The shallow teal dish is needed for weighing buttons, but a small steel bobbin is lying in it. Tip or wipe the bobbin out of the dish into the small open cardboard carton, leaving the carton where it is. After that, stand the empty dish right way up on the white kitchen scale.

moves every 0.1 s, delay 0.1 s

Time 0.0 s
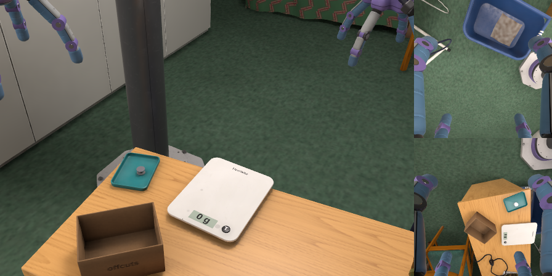C537 R418577416500600500599500517195t500390679i609500679m500609679r391500679 L614608499500600500424500435195t500610679i610500679m500390679r390500679

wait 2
R501501500500500499500
R503502501501500498500
R505503503501499497500
R507503504501499496500
R509504505501499495500
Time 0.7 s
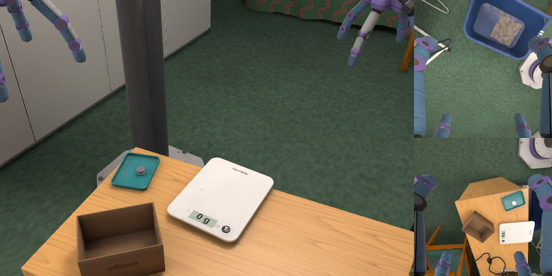C537 R420578416503600501598497517195t500390679i609500679m500609679r391500679 L614608499500600500424500436195t500610679i610500679m500390679r390500679

R511505505502499494500
R513505506502499492500
R515505506502498491500
R517506507503498489500
R519506507503499489500
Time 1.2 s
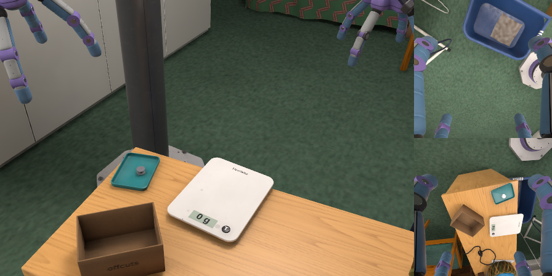C537 R427580420516599505597483519195t500390679i609500679m500609679r391500679 L614608499500600500424500436195t500610679i610500679m500390679r390500679

R521505508503499487500
R523504508502499486500
R525502508502500485500
R526501507502500484500
R527500506502501483500
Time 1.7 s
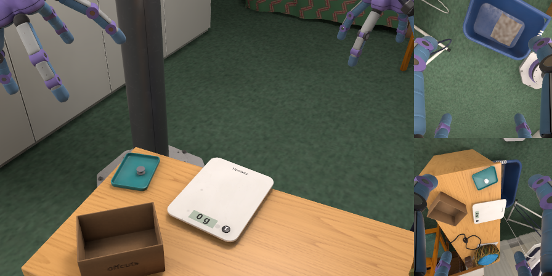C537 R441582424541590510588457519195t500390679i609500679m500609679r391500679 L614608499500600500424500436195t500610679i610500679m500390679r390500679

R527498505501501482500
R528496504501502481500
R529494502500503480500
R528492500500505480500
R527490498500506480500
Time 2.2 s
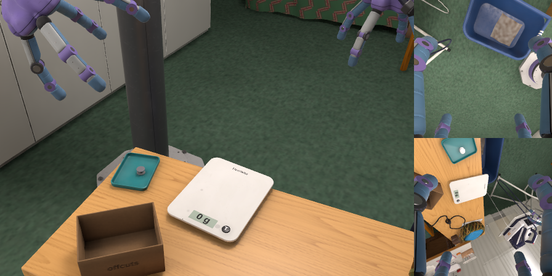C537 R456579426569572509571431515195t500390679i609500679m500609679r391500679 L614608499500600500424500436195t500610679i610500679m500390679r390500679

R525489495500507480500
R524488492500509480500
R521488490500510480500
R518488488499512481500
R515489485500514482500
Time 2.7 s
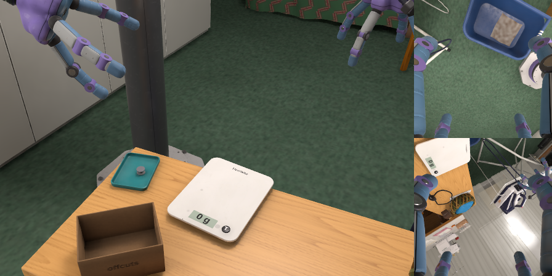C537 R468572423588547499547412506195t500390679i609500679m500609679r391500679 L614608499500600500424500436195t500610679i610500679m500390679r390500679

R511490483501515483500
R507492481501516483500
R503496480502517485500
R500500479503518487500
R497504479505518489500
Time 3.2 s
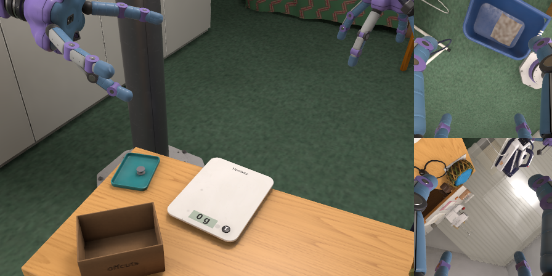C537 R472568413594522474521402494195t500390679i609500679m500609679r391500679 L614608499500600500424500436195t500610679i610500679m500390679r390500679

R495509481506519490500
R493515483508519492500
R492521486510518494500
R492526490511517495500
R493531495513516496500
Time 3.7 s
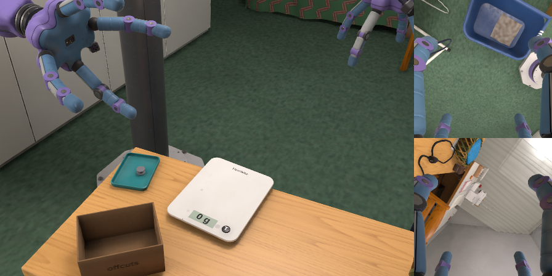C537 R468574403584515447502403477195t500390679i609500679m500609679r391500679 L614608499500600500424500436195t500610679i610500679m500390679r390500679

R495536500514514498500
R497540506516512500500
R501542513518509501500
R505542519519507501500
R509542525519504502500
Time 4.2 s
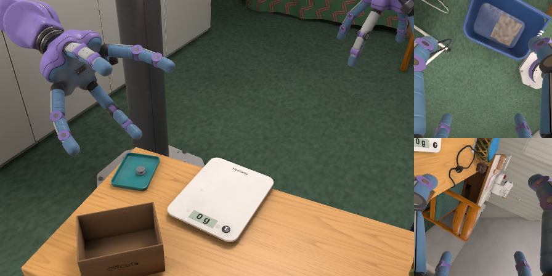C537 R466595405571530436493413451195t500390679i609500679m500609679r391500679 L614608499500600500424500436195t500610679i610500679m500390679r390500679

R512542531518501504500
R516540536517497506500
R519536538515493508500
R520531538511488510500
R518525534507485512500
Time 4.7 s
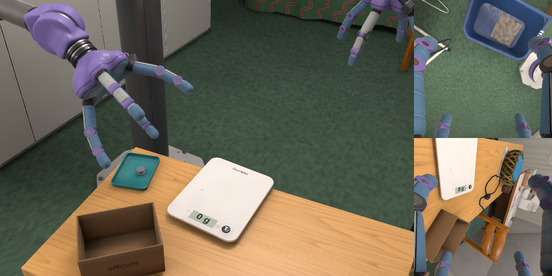C537 R474617423569553450502430429195t500390679i609500679m500609679r391500679 L614608499500600500424500436195t500610679i610500679m500390679r390500679

R515520529502482514500
R511516525499480515500
R507514520496478516500
R503512515494476517500
R500510511492475517500
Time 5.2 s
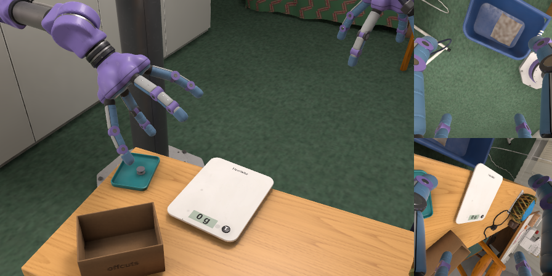C537 R480627438566570472543435438195t500390679i609500679m500609679r391500679 L614608499500600500424500436195t500610679i610500679m500390679r390500679

R498509508491475516500
R496507506491474516500
R495505505491474516500
R493504504491474515500
R493503504492474514500
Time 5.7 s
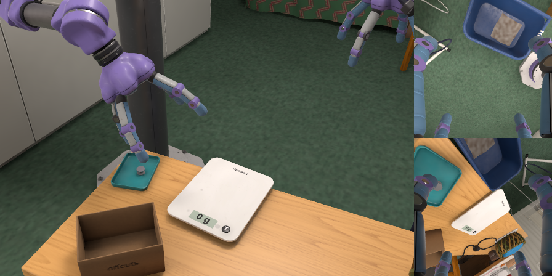C537 R478631443553584487581446478195t500390679i609500679m500609679r391500679 L614608499500600500424500436195t500610679i610500679m500390679r390500679

R492502503492474513500
R493500502493475512500
R492499502494475511500
R492499501494476511500
R492498500494476510500
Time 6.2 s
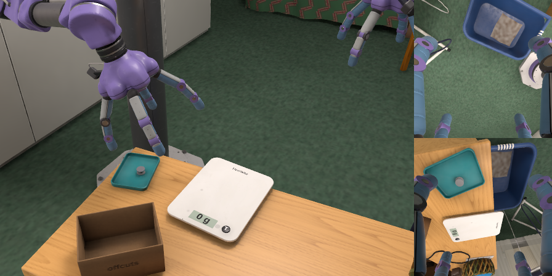C537 R473632445536593497589466531195t500390679i609500679m500609679r391500679 L614608499500600500424500436195t500610679i610500679m500390679r390500679

R492497500495476510500
R492496499496477509500
R492496498496478509500
R493496497496479508500
R493496498497480508500
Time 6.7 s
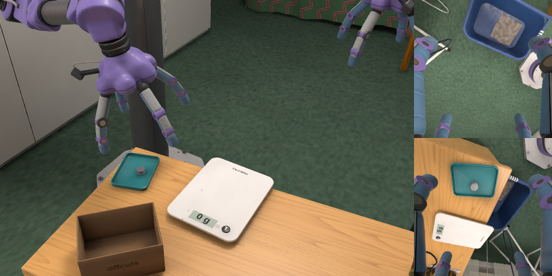C537 R469630445523597500574482565195t500390679i609500679m500609679r391500679 L614608499500600500424500436195t500610679i610500679m500390679r390500679

R493495498498481507500
R494495497498482506500
R494494496498484506500
R495494496498485506500
R495495497498485505500
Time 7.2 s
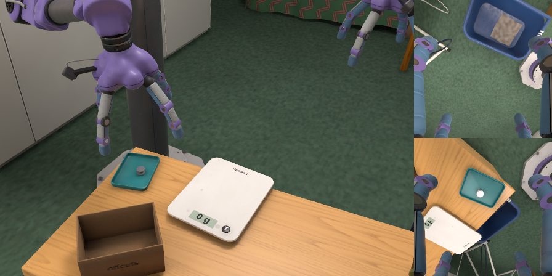C537 R465627443511599502550493586195t500390679i609500679m500609679r391500679 L614608499500600500424500436195t500610679i610500679m500390679r390500679

R495496497498486505500
R496496496499488504500
R496496496499490504500
R496496497499491504500
R497496498499492503500
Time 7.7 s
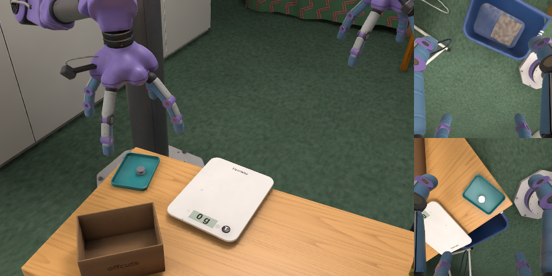C537 R462625441504600501530498595195t500390679i609500679m500609679r391500679 L614608499500600500424500436195t500610679i610500679m500390679r390500679

R499497498500494502500
R499498498500495502500
R499499499500496501500
R499499499500498501500
hold
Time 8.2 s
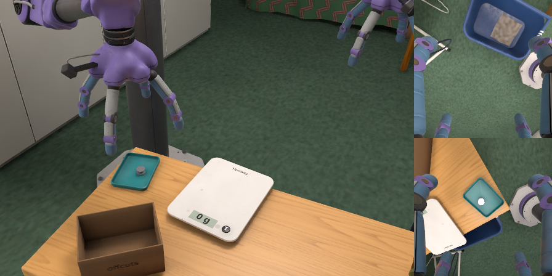C537 R461624440500600500520499598195t500390679i609500679m500609679r391500679 L614608499500600500424500436195t500610679i610500679m500390679r390500679

hold
hold
R500501500t500507500i493500500m500493500r507500500
R500503501t500512500i488500500m500488500r512500500
R500506501t500511500i489500500m500489500r511500500
R500508500t500508500i489500500m500489500r511500500
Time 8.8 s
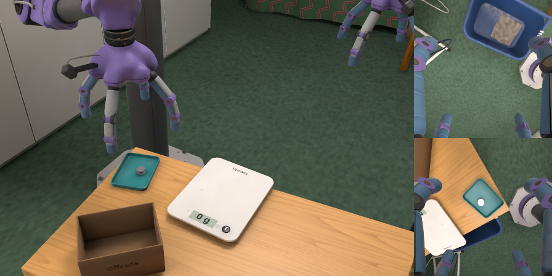C537 R461625440500600500520500598177t500402679i598500679m500598679r402500679 L614608499500600500424500436195t500610679i610500679m500390679r390500679

R500510500t500505500i489500500m500489500r511500500
R499511500t500505500i489500500m500489500r511500500
R499513500t500506500i489500500m500489500r511500500
R500515500t500507500i491500500m500491500r509500500
R500516501t500508500i496500500m500496500r504500500
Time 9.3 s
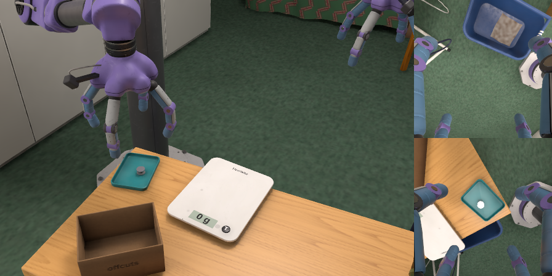C537 R461630440500600501520499598153t500410679i583500679m500583679r417500679 L614608499500600500424500436195t500610679i610500679m500390679r390500679

R500517501t500509500i497500500m500497500r503500500
R500519500t500501500i495500500m500495500r505500500
R500520500t500509500i478500498m500478498r522500498
R500520500t500501500i499500500m500499500r501500500
R501520500t500502500i506500500m500506500r494500500
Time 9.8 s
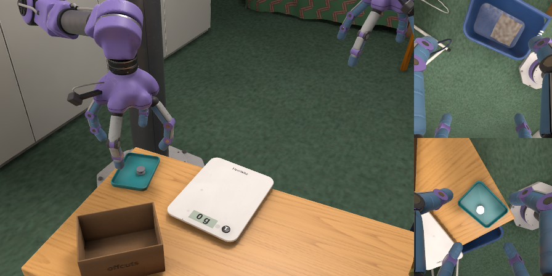C537 R461640440500600501520499598126t500422679i568500678m500568678r432500678 L614608499500600500424500436195t500610679i610500679m500390679r390500679

R500520500
R500519500
R500518501i502500500m500502500r498500500
R501517501
R500514501
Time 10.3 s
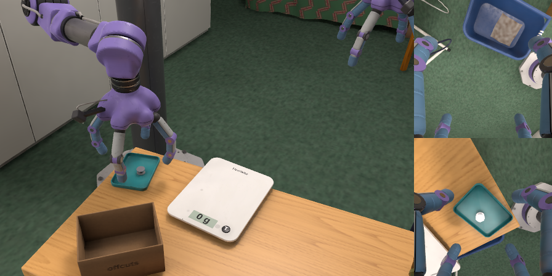C537 R462651440500600501520499598138t500421679i578500679m500578679r422500679 L614608499500600500424500436195t500610679i610500679m500390679r390500679

R499512500
R500511500
R500509500
R500506501
R499504500
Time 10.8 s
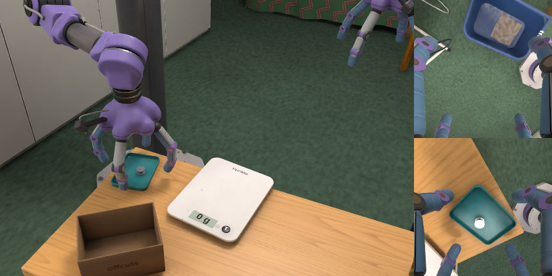C537 R461657441500600501520499598138t500421679i578500679m500578679r422500679 L614608499500600500424500436195t500610679i610500679m500390679r390500679

R500502500
hold
hold
R500501500
R500502500
R500504500
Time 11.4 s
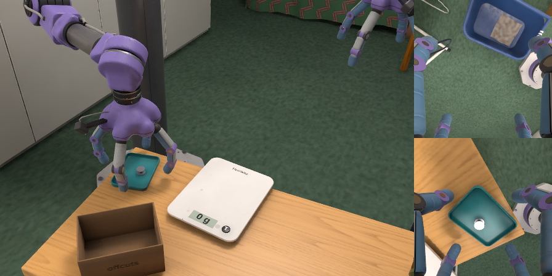C537 R461657441500600500520500598138t500421679i578500679m500578679r422500679 L614608499500600500424500436195t500610679i610500679m500390679r390500679

R500504500
R500504500
R499504500
R499505500
R499505500
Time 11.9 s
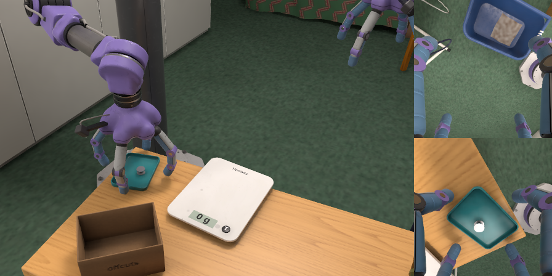C537 R461659441500600501520500598138t500421679i578500679m500578679r422500679 L614608499500600500424500436195t500610679i610500679m500390679r390500679

R500505500
R500504500
R500503500
hold
R500501501
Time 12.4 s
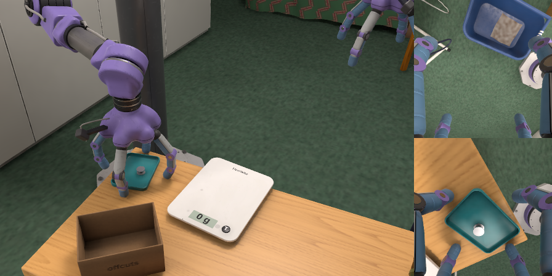C537 R461661441500600500520500598138t500421679i578500679m500578679r422500679 L614608499500600500424500436195t500610679i610500679m500390679r390500679

hold
hold
R500500500t500505500i495500500m500495500r505501500
hold
Ri495500500m500495500r505500500
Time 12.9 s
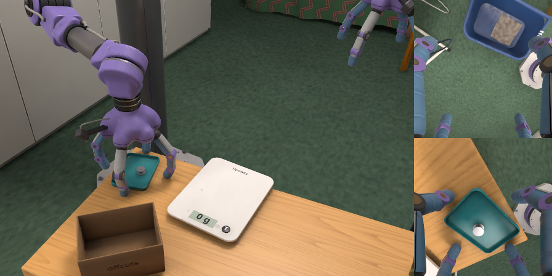C537 R461661441500600500520500598133t500424679i576500679m500576679r424500679 L614608499500600500424500436195t500610679i610500679m500390679r390500679

R501500500t500504500i495500500m500495500r505500500
Ri495500500m500495500r505500500
R500500500t500504500i495500500m500495500r505500500
Rt500504500i495500500m500495500r505500500
Rt500505500i495500500m500495500r505500500
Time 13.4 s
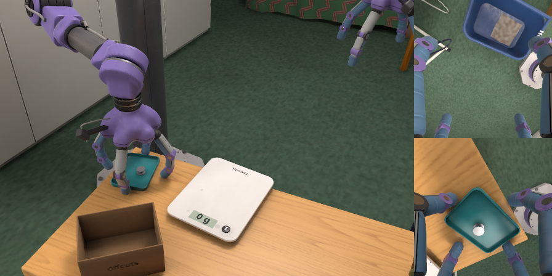C537 R461661441500600500520500598119t500430679i568500679m500569679r431500679 L614608499500600500424500436195t500610679i610500679m500390679r390500679

Rt500505500i495500500m500499500r505500500
Rt500500499i495500500r505500500
Ri495500500r505500500
Ri495500500m500499500r505500500
Ri495500500r505500500
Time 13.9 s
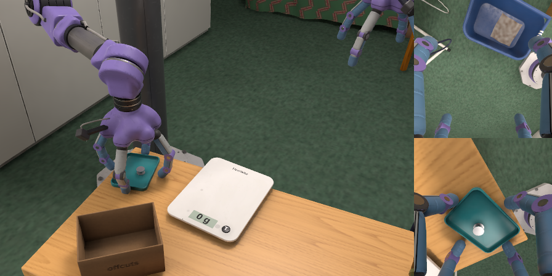C537 R461661441500600500520500598119t500431679i561500679m500569679r437500679 L614608499500600500424500436195t500610679i610500679m500390679r390500679

Ri499500500r505500500
Ri501500500r505500500
Rr505500500
Rr505500500
Rr505500500
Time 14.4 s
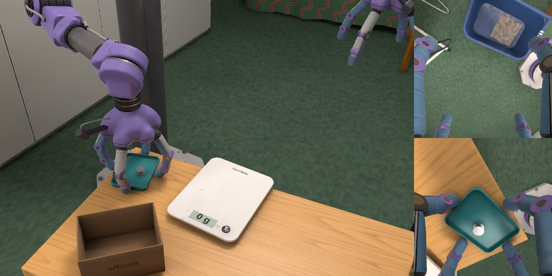C537 R461661441500600500520500598119t500431679i560500679m500569679r443500679 L614608499500600500424500436195t500610679i610500679m500390679r390500679

Rr505500500
Rr505500500
Rr501500500
Rt500505500i492500499m500493499r507500498
Rt500510499i485500497m500485498r513500496
Rt500514498i481500495m500480496r518500494
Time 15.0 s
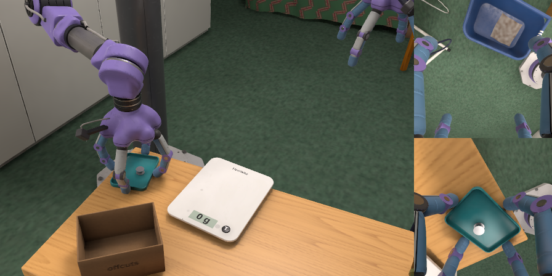C537 R461661441500600500520500598116t500432679i556500679m501568679r449500679 L614608499500600500424500436195t500610679i610500679m500390679r390500679

Ri485500496m499481497
Rr516500495
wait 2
R500498500
R500496500
R500493499
R500491499
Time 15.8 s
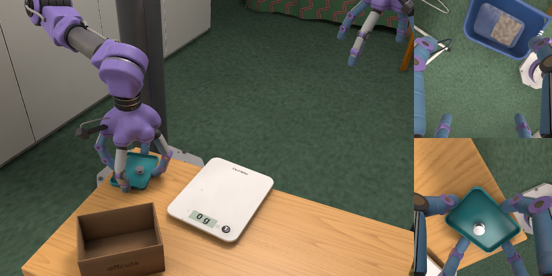C537 R461661441500600500520500598114t500433678i555500678m501567678r450500678 L614608499500600500424500436195t500610679i610500679m500390679r390500679

R500489499
R499489499
R500489499
R500490499m498482497
R501493500
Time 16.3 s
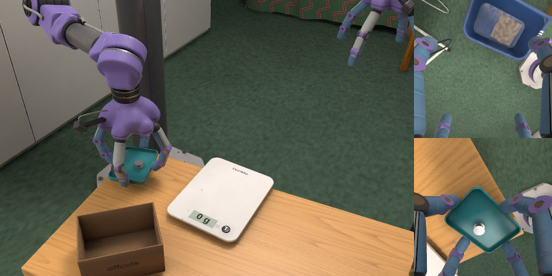C537 R461656440500600500520500598114t500433678i555500678m501567678r450500678 L614608499500600500424500436195t500610679i610500679m500390679r390500679

R501495500500500500500
hold
hold
hold
R500499500
R500497499500501500500
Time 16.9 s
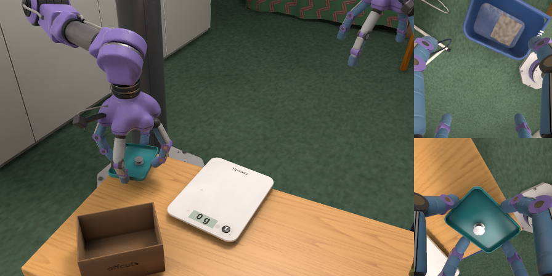C537 R461653440500600500520500598114t500433678i554500678m500567678r450500678 L614608499500600500424500436195t500610679i610500679m500390679r390500679

R500494499
R499492499500501500500
R500490498500502500500
R500488498500503500500
R500486496500503500500
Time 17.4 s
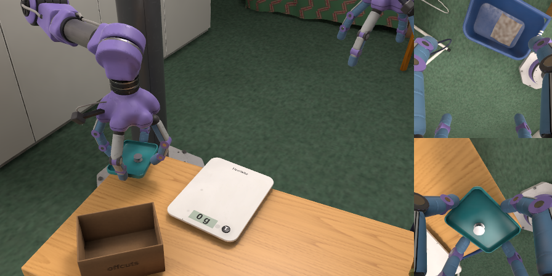C537 R461650440500600500522500598114t500433678i554500678m500567678r450500678 L614608499500600500424500436195t500610679i610500679m500390679r390500679

R500485495500503500500
R500485492500503500500
R499484490501504500500
R499484486501505500500i487499497m497482497r515500496
R500485482500505500500
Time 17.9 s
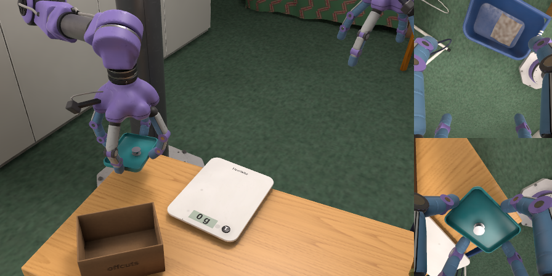C537 R461642436500600500528500596114t500433678i554500678m500567678r450500678 L614608499500600500424500436195t500610679i610500679m500390679r390500679

R500487479500505500500
R500487476500505500500
R501489473500505500500
R501490471500505500500
R500492468499505500500
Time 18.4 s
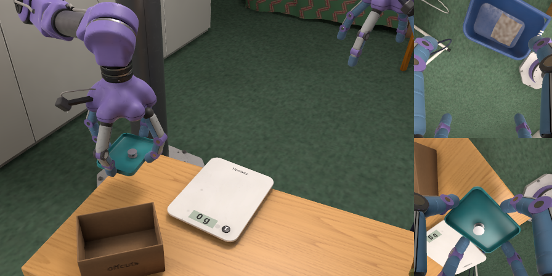C537 R461636425500600500537499593114t500433678i554500678m499567678r450500678 L614608499500600500424500436195t500610679i610500679m500390679r390500679

R500493466499505500500
R500495464499505500500
R500496462499505500500
R498498461497505500500
R498499461496505500500
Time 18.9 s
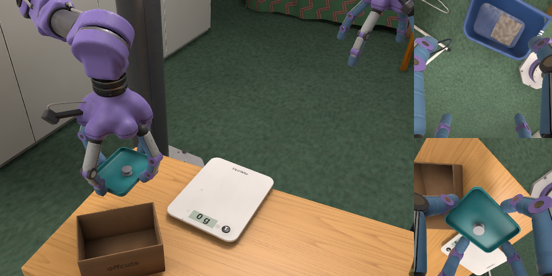C537 R462632405500600501546499589114t500433678i554500678m499567678r450500678 L614608499500600500424500436195t500610679i610500679m500390679r390500679

R498500463495505499500
R499500464495504499500
R499501466495503499500
R500501468494503499500
R500501471494503499500
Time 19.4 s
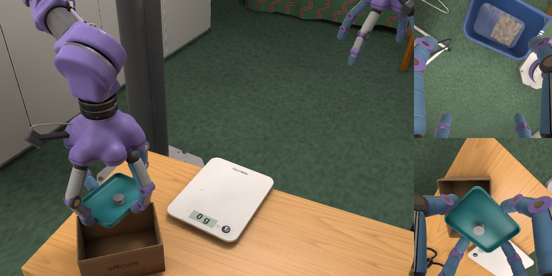C537 R461633387501600495552503585114t500433678i554500678m499567678r450500678 L614608499500600500424500436195t500610679i610500679m500390679r390500679

R500500475495503499500
R500501479495502500500
R500501483496502500500
R500502489497501500500
R500501493
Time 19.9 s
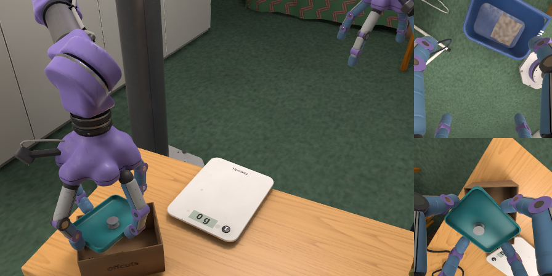C537 R461633374502599488556509582114t500433678i554500678m499567678r450500678 L614608499500600500424500436195t500610679i610500679m500390679r390500679

R500501497
Ri487498497m499482497r516502496
R501500500499500500500
hold
hold
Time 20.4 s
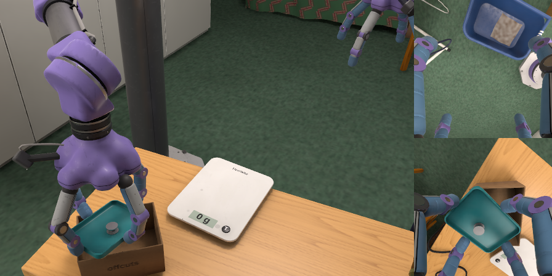C537 R461633373502599487556510582114t500433678i554500678m500567678r450500678 L614608499500600500424500436195t500610679i610500679m500390679r390500679

hold
R500499498498501499500
R500498495496501499500
R500498494495501499500
R501498494494501499500
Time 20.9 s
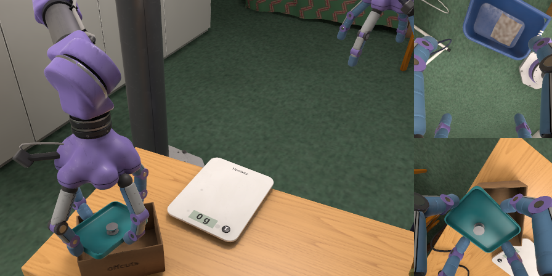C537 R461633372503599484557512581114t500433678i554500678m500567678r450500679 L614608499500600500424500436195t500610679i610500679m500390679r390500679

R501498494494501499500
R501499495494500499500
R501498495494500499500
R501499497495500499500i488499497r516501495
R501499497495501499500
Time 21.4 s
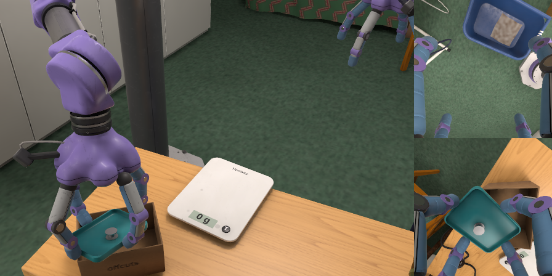C537 R462632369504596473558519579114t500433678i554500678m500567678r450500679 L614608499500600500424500436195t500610679i610500679m500390679r390500679

R501500497494501499500
R501500498494501499500
R501500498495500499500
R500500499495500499500
R499499499494500499500
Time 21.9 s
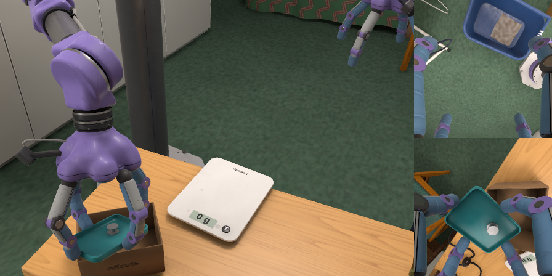C537 R462632367506593464560525576114t500433678i554500678m500567678r450500678 L614608499500600500424500436195t500610679i610500679m500390679r390500679

R500499499494501499500
R500499499494501499500
R500500500495500499500
R500499500495500499500
R500498499494501499500
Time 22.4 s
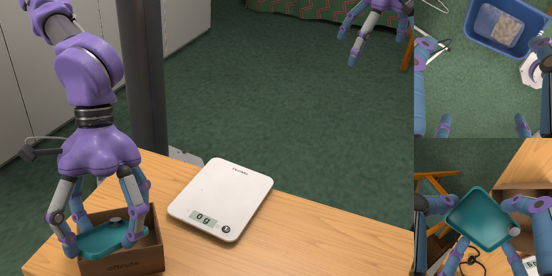C537 R462632366507589455561532573114t500433678i554500678m500567678r450500678 L614608499500600500424500436195t500610679i610500679m500390679r390500679

R501499500494501499500
R500499502494500500500
R500499502495500500500
R499499502495501499500
R499499502494501499500
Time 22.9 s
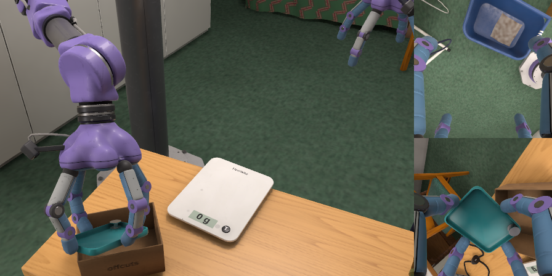C537 R462631366507584447561538569114t500433678i554500678m500567678r450500678 L614608499500600500424500436195t500610679i610500679m500390679r390500679

R499499502494501499500
R500498502494501499500
R500499502495501499500
R499499503495501500500
R499498503493501500500
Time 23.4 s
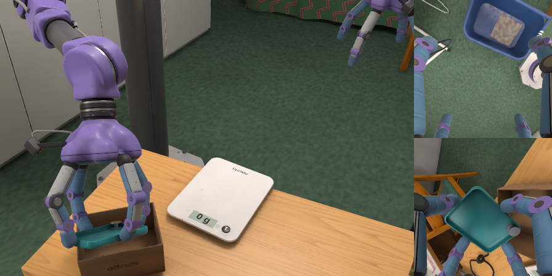C537 R462630367508578438564544563114t500433678i554500678m500567678r450500678 L614608499500600500424500436195t500610679i610500679m500390679r390500679

R500498504491502499500
R499498504490502499500t499513498i489499497m498482497r517500495
R499498504490501499500
R499498505490501499500
R499499506490501499500
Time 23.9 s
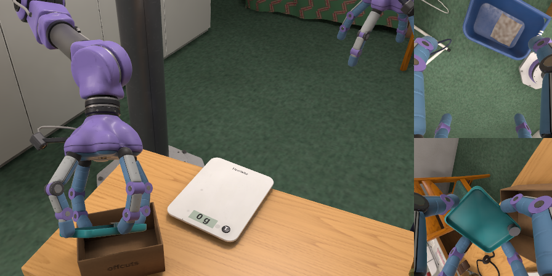C537 R462628368507568427566552555114t500433678i555500678m500567678r450500678 L614608499500600500424500436195t500610679i610500679m500390679r390500679

R500499506490501499500
R500498505490501499500
R499498504490501500500
R499499505490501500500
R500499505490501499500
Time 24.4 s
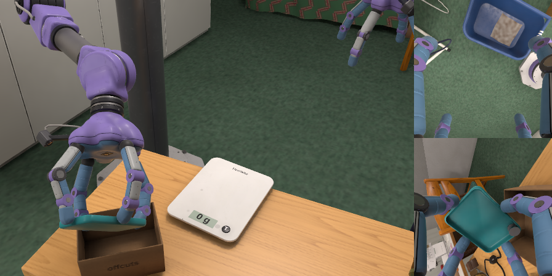C537 R461627371506554416567559544114t500433678i555500678m500567678r450500678 L614608499500600500424500436195t500610679i610500679m500390679r390500679

R500498505490500499500
R500497505490500499500
R500498506490500499500
R500498506490500499500
R500498505490500500500
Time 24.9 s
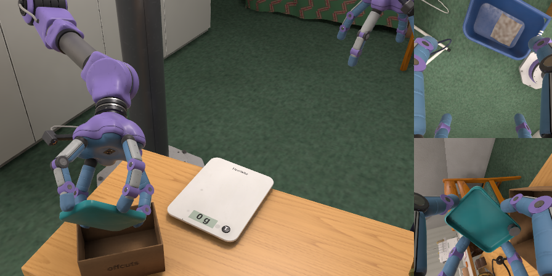C537 R461625373507539408569565532114t500433678i555500678m500567678r450500678 L614608499500600500424500436195t500610679i610500679m500390679r390500679

R499498505490500500500
R500498506491500499500
R500498505492500499500
R500499503494500500500
R500499501
